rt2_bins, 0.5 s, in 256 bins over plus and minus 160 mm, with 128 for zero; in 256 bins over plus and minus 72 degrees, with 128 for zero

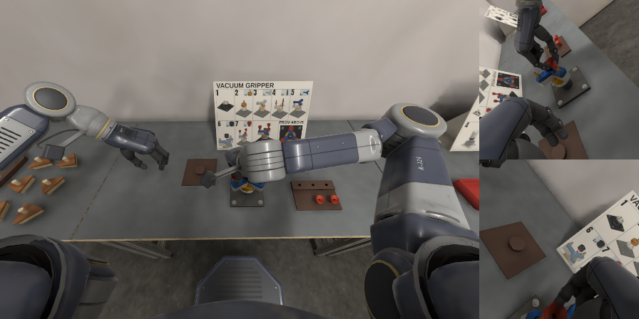R 381 13 163, 1 -1 -100, 92 40 1, 9, tips 15 29 124, 15 62 125, 6 45 62, -10 42 56, -22 42 51. L 390 263 201, 0 0 -100, -9 100 0, 35, tips 16 -22 125, 24 -72 126, 7 -72 125, -10 -40 66, -21 -39 60. Base. Head 0 52. Camera 109 1 592, 61 0 -79, 0 -100 0

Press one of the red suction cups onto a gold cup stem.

0 127 128 132 128 128 128 255 128 128 128 128 128 128 128 128 128 128 128 128 128 128 128 128 128 128 128 128 128 161 128 128 128 128 128 128 128 128 128 128 128 128 128 128 128 128 128 128 128 128
